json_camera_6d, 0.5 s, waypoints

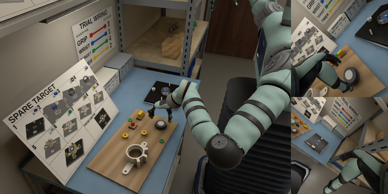R 351 -399 976, 30 85 43, -81 -1 59, 81, tips 13 -10 103, 18 89 104, 3 90 105. L 67 90 950, 0 80 61, 93 22 -29, 66, tips 12 0 105, 20 -78 105, 5 -78 105. Base. Camera 712, 0 -79 -61
{"right": {"position": [0.351, -0.399, 0.976], "rotation": [-0.506, 0.526, -0.684, -0.809, -0.014, 0.588], "gripper": 0.081, "thumb": [0.013, -0.010, 0.103], "index": [0.018, 0.089, 0.104], "middle": [0.003, 0.090, 0.105]}, "left": {"position": [0.067, 0.090, 0.950], "rotation": [0.367, -0.564, 0.740, 0.930, 0.219, -0.294], "gripper": 0.066, "thumb": [0.012, 0.000, 0.105], "index": [0.020, -0.078, 0.105], "middle": [0.005, -0.078, 0.105]}, "base": [0.000, 0.000, 0.000]}

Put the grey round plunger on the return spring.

{"right": {"position": [0.351, -0.399, 0.976], "rotation": [-0.506, 0.526, -0.684, -0.809, -0.014, 0.588], "gripper": 0.081, "thumb": [0.013, -0.010, 0.103], "index": [0.018, 0.089, 0.104], "middle": [0.003, 0.089, 0.105]}, "left": {"position": [0.066, 0.117, 0.973], "rotation": [0.367, -0.564, 0.740, 0.930, 0.219, -0.294], "gripper": 0.066, "thumb": [0.012, 0.001, 0.105], "index": [0.020, -0.078, 0.105], "middle": [0.005, -0.078, 0.105]}, "base": [0.000, 0.000, 0.000]}
